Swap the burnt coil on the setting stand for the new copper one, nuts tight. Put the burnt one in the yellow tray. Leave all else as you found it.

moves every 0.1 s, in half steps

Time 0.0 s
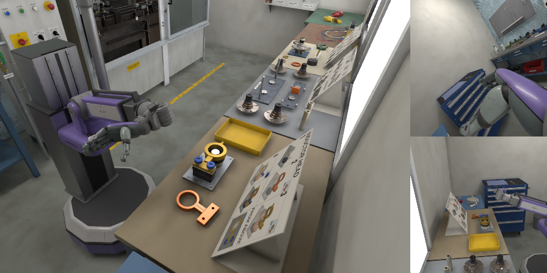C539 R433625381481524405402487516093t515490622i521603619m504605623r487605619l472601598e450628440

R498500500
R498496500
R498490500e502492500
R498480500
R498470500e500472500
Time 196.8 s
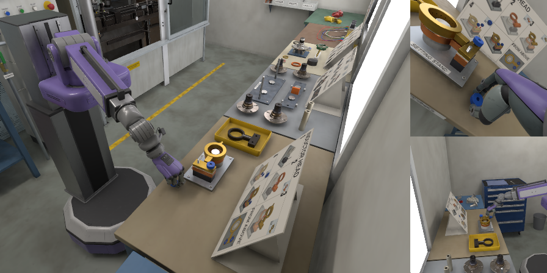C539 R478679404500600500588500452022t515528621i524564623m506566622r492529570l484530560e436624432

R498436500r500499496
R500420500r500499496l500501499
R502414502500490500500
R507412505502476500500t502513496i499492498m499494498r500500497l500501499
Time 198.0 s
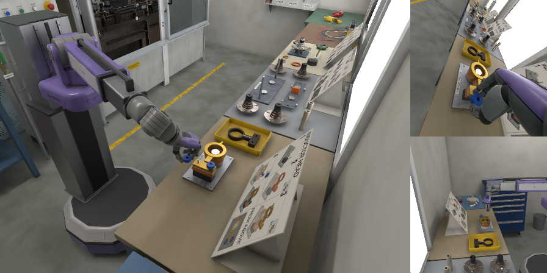C539 R490655410500600499576500565021t515528621i524564623m506566623r492529564l483531557e452603410

R533502520502402500500
R533508520502402500500
R533510522502404500500
R529512521502412502500
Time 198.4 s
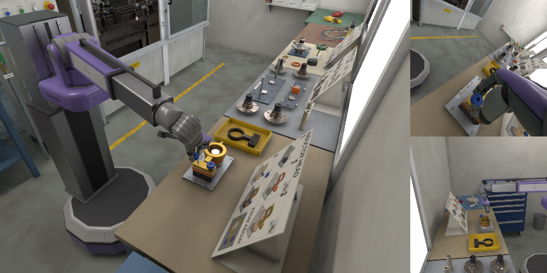C539 R497656414501600500521500598021t514528621i524564623m506566623r492529564l483531557e473604404

R523510518502428502500
R518508513502446500500
R509506508500468500500
R504502503500486500500
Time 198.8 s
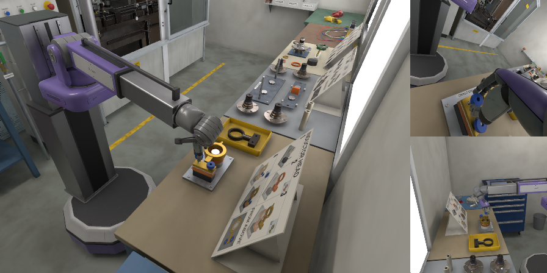C539 R500658417500600500488500599021t514528621i524564623m506566623r492529564l483531557e487606405

hold
hold
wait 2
Rt504516495m500492497
hold
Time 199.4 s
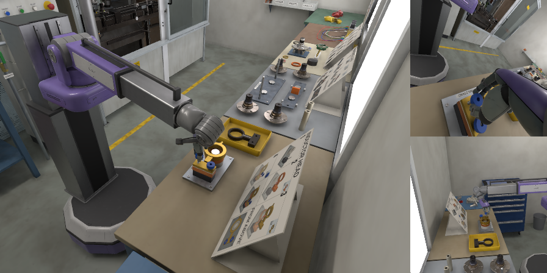C539 R500658417500600500488500599021t515528621i524564623m506566623r492529564l483531557e488606405

hold
R496500501
R496504501
R496508499
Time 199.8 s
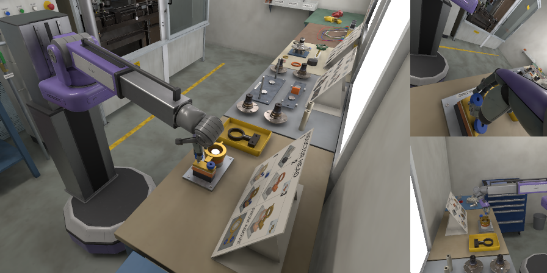C539 R500658417500600500488500599021t516528621i524564623m506566622r492529564l483531557e487607405

R496510499
R496510499
R496510501
R498510500
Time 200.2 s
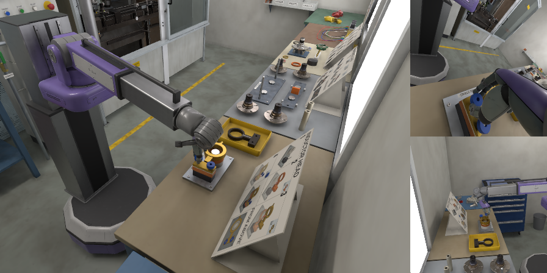C539 R499661417500600501488499599021t516528621i524564623m506566622r492529564l483531557e487609405

R498510500
R498506500
hold
Rt501516495m500493498
R498498500
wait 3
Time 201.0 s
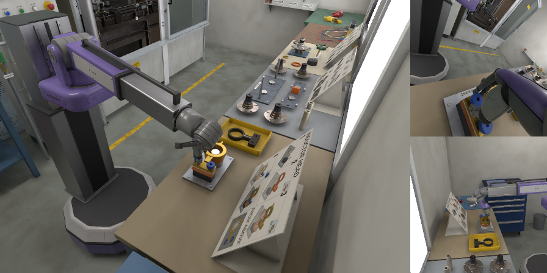C539 R499662417500600501488499599021t515528621i524564622m507566623r492529564l483531557e487610405

hold
hold
R498500500500524500500
R500500500500554500500
R498500502500588500500
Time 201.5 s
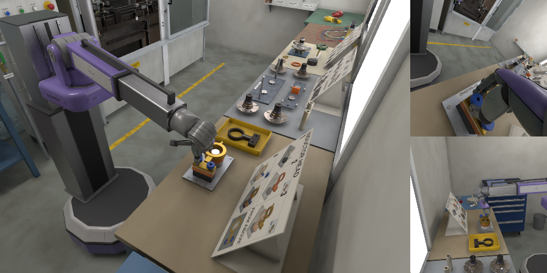C539 R499662417500600500511500599021t515528621i524563622m507566623r492529564l483531557e483610405

R500500502500614498500
R500500502500628498500
R500500500500632498500
R500500500498632500500
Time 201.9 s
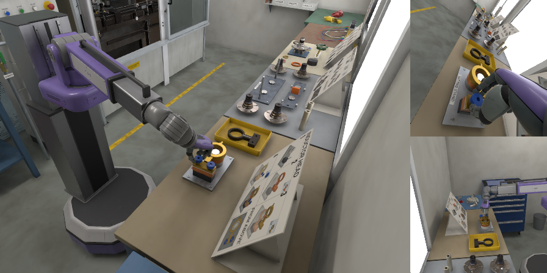C539 R500662417500600501582500557021t515528621i524563622m507566623r492529564l483531557e463609413

R500500500498632500500
R498500500498632498500
R498500498498630498500
R498500498498624500500
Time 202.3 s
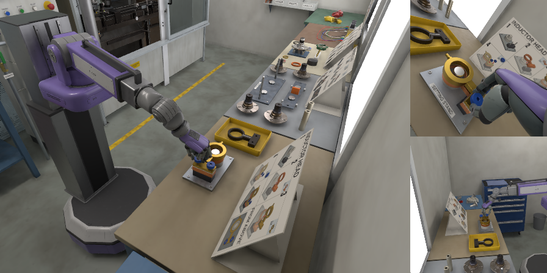C539 R500662417500600502596501472021t515529621i524564622m507566623r492529564l483531557e453609434

R500500498496616499500
R498500500496614501500
R498500498496614501500
R498500498498618502500
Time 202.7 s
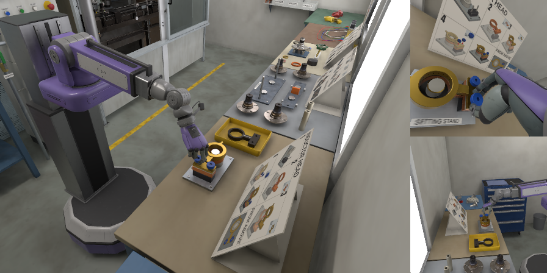C539 R500662417501600501548501412021t515529621i524564622m507566623r492529564l483531557e460609450

R496500497498624502500t503514495m499491496
R496500497498630502500
R496500497499632504500
R496500497499632504500
